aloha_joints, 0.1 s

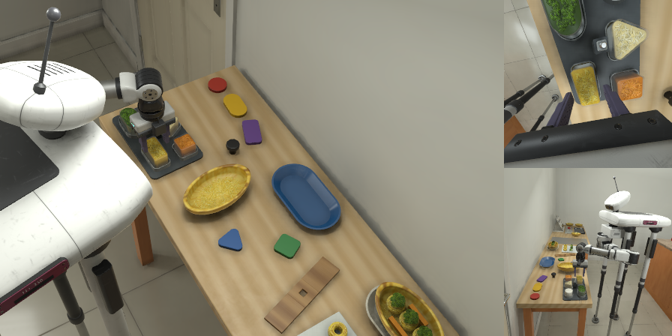R joints -105 95 82 137 80 92 67, 503 189 76, -1 0 -100, 99 -17 -1, 55. Torso joints 605. Base. Camera -113 -763 1418, 45 42 -79, 73 -69 5
[-1.825, 1.653, 1.427, 2.392, 1.405, 1.614, 1.165, 0.50, 0.605, 0.000, 0.000, 0.000]

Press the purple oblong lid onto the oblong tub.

[-1.735, 1.682, 1.387, 2.329, 1.366, 1.627, 1.174, 0.55, 0.605, 0.000, 0.000, 0.000]
